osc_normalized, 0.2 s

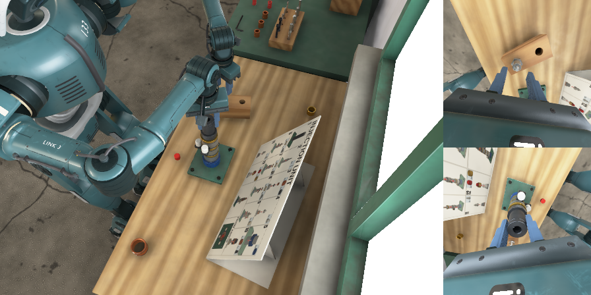R 428 57 229, 0 0 -100, -86 -51 0, 36. L 390 271 135, 0 1 -100, 91 -41 0, 41. Base. Camera 682 -443 1032, -20 47 -86, 93 36 -2

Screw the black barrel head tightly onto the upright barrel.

[-0.002, -0.002, -0.001, 0.000, 0.000, -0.600, 0.99, 0.000, 0.000, 0.000, 0.000, 0.000, 0.000, 0.26, 0.000, 0.000, 0.000]
